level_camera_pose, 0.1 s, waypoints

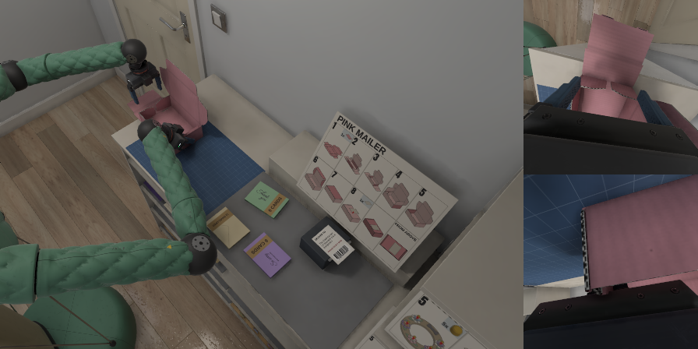R -279 1226 990, 51 74 44, -65 0 76, 9. L -455 1152 1166, 0 100 0, 72 0 70, 102. Base. Camera 1253, 0 83 56, 100 0 0
R430806498551574544435500576009 L386788541500600500572500570102 B500500500

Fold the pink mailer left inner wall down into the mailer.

R430808498553572544435500576000 L382789547500600500553500585062
